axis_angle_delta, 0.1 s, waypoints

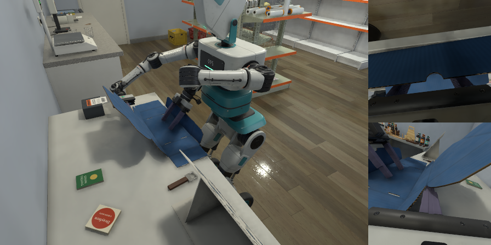R 524 -179 831, -6 97 -24, 98 10 14, 0. L 364 -71 800, 67 0 -74, 0 100 0, 85. Base. Camera 748 871 1522, -38 -72 -58, -88 47 -1

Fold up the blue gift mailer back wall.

right position: 0.2 -0.1 -0.2; rotation: 0.21 0.96 -0.20 0.1
left position: -0.1 0.2 -0.5; rotation: 0.20 0.98 0.07 2.5; gripper: 6.4
base: 0.0 0.0 0.0
